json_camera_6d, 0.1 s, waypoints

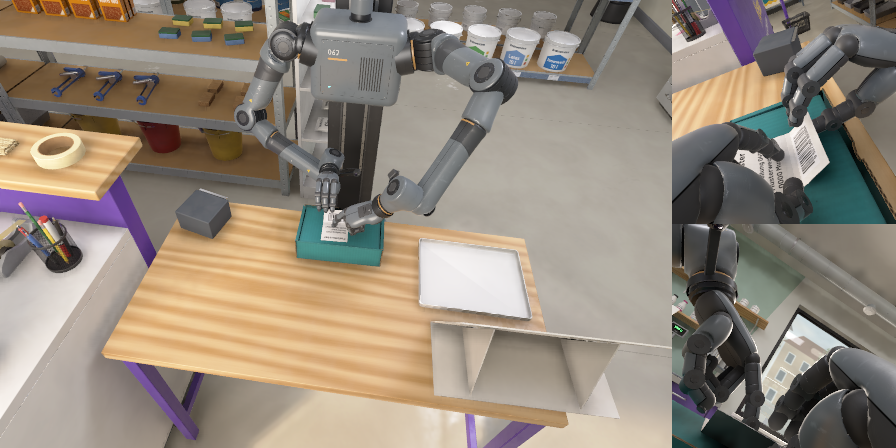R -17 -46 1199, -5 97 -22, -10 -23 -97, 12, tips 16 32 124, 25 60 124, 6 60 124, -14 60 121. L 59 8 1178, -2 48 88, 100 -7 6, 4, tips 35 -56 109, 30 -111 120, 6 -41 64, -13 -37 59. Base. Camera 1752, 3 -68 -73
{"right": {"position": [-0.017, -0.046, 1.199], "rotation": [0.994, 0.024, -0.105, -0.097, -0.227, -0.969], "gripper": 0.012, "thumb": [0.016, 0.032, 0.124], "index": [0.025, 0.060, 0.124], "middle": [0.006, 0.060, 0.124], "ring": [-0.014, 0.060, 0.121]}, "left": {"position": [0.059, 0.008, 1.178], "rotation": [-0.093, -0.876, 0.474, 0.996, -0.075, 0.058], "gripper": 0.004, "thumb": [0.035, -0.056, 0.109], "index": [0.030, -0.111, 0.120], "middle": [0.006, -0.041, 0.064], "ring": [-0.013, -0.037, 0.059]}, "base": [0.000, 0.000, 0.000]}

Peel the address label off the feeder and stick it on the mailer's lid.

{"right": {"position": [-0.017, -0.051, 1.200], "rotation": [0.994, 0.023, -0.105, -0.097, -0.227, -0.969], "gripper": 0.008, "thumb": [0.017, 0.036, 0.123], "index": [0.024, 0.059, 0.125], "middle": [0.006, 0.059, 0.124], "ring": [-0.014, 0.060, 0.121]}, "left": {"position": [0.059, 0.011, 1.181], "rotation": [-0.100, -0.872, 0.479, 0.995, -0.092, 0.039], "gripper": 0.003, "thumb": [0.035, -0.056, 0.109], "index": [0.029, -0.109, 0.121], "middle": [0.006, -0.041, 0.065], "ring": [-0.013, -0.037, 0.060]}, "base": [0.000, 0.000, -0.001]}
